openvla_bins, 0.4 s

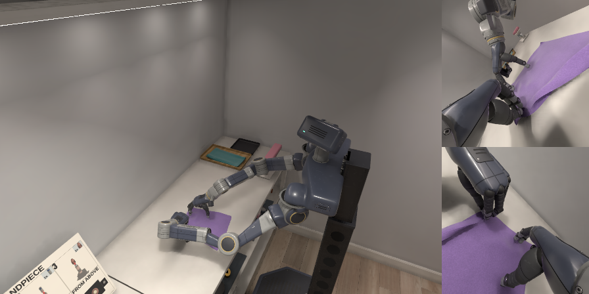R -119 371 1641, -4 86 51, -97 -15 18, 84, tips 15 -3 125, 24 96 125, 6 96 125, -10 40 66, -21 39 60. L -200 417 1556, -9 57 82, -49 69 -54, 0, tips 16 -39 125, 24 -51 126, 6 -49 126, -10 -43 56, -22 -42 51. Base. Camera 1179, 2 -86 -51

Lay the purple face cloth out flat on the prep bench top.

128 133 131 128 128 128 223 128 128 128 128 128 128 128 128 128 128 128 128 128 128 128 128 128 128 128 128 128 0 128 128 128 128 128 128 128 128 128 128 128 128 128 128 128 128 128 128
